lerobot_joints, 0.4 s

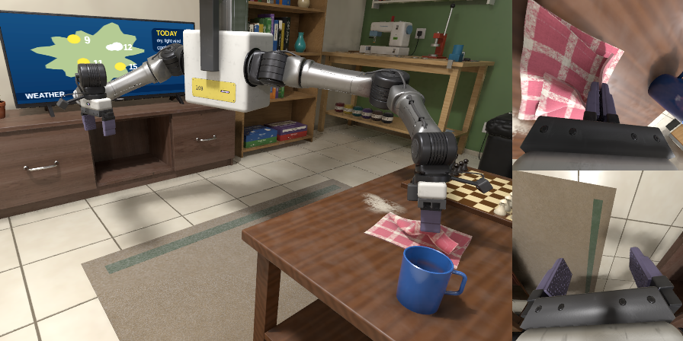R joints 53 41 -50 121 73 -115 67, 438 -200 129, 0 0 -100, 0 -100 0, 94. L joints 108 99 -123 72 86 -61 73, 317 809 59, 18 19 -96, 97 9 20, 2. Torso joints 66. Camera 1085 820 437, -79 -49 -37, -54 84 4
{"right_j1.pos": 53.5, "right_j2.pos": 41.0, "right_j3.pos": -49.5, "right_j4.pos": 121.1, "right_j5.pos": 72.7, "right_j6.pos": -115.1, "right_j7.pos": 66.5, "right_grip.pos": 100, "left_j1.pos": 108.3, "left_j2.pos": 98.6, "left_j3.pos": -122.8, "left_j4.pos": 72.0, "left_j5.pos": 85.8, "left_j6.pos": -60.7, "left_j7.pos": 72.6, "left_grip.pos": 2, "t1.pos": 65.8}

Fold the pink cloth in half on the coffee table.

{"right_j1.pos": 53.5, "right_j2.pos": 41.0, "right_j3.pos": -49.5, "right_j4.pos": 121.1, "right_j5.pos": 72.7, "right_j6.pos": -115.1, "right_j7.pos": 66.5, "right_grip.pos": 100, "left_j1.pos": 107.2, "left_j2.pos": 99.7, "left_j3.pos": -122.6, "left_j4.pos": 75.6, "left_j5.pos": 79.6, "left_j6.pos": -55.9, "left_j7.pos": 85.9, "left_grip.pos": 0, "t1.pos": 65.8}
